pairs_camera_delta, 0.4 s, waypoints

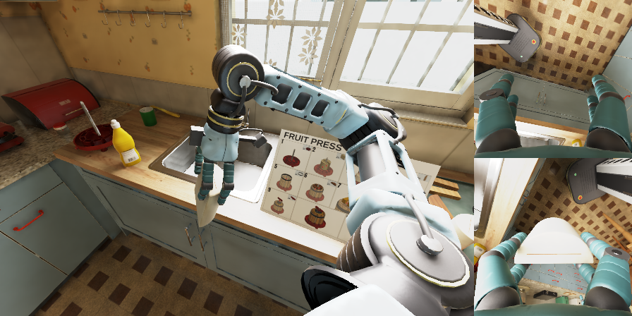R -60 49 399, -27 79 55, 26 61 -74, 78, tips 19 -46 131, 19 48 131, -19 35 131, -19 -39 132. L -368 246 200, 0 77 64, -99 -7 8, 112, tips 19 66 131, 19 -66 131, -19 -66 131, -19 66 131. Base. Head -39 40. Camera 1501, 0 -77 -64

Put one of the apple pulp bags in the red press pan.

R: position x=+0 y=-1 z=-1 grip=-15 thumb thumb_x=-1 thumb_y=+15 thumb_z=+0 index index_x=+3 index_y=-26 index_z=-2 middle middle_x=+3 middle_y=+1 middle_z=+0 ring ring_x=+2 ring_y=+0 ring_z=+0 | L: position x=+0 y=+0 z=+0 | base forward=+103 left=+41 turn_left=-0.1
